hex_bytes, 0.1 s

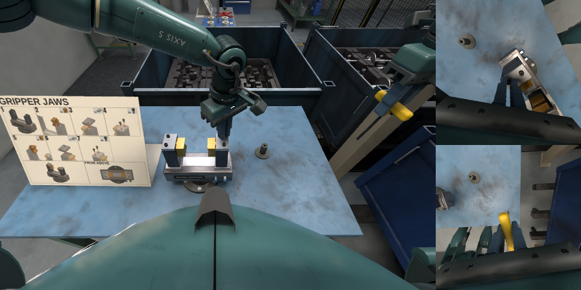R 354 235 291, 0 100 0, 98 0 18, 16. L 17 359 336, 0 100 0, -77 0 -64, 9. Base. Head -1 51. Camera 566, 0 77 63, 100 0 0

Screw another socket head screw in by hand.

800800800800800800FFF8027FA7FA8037FFAD8FF1800800800800800
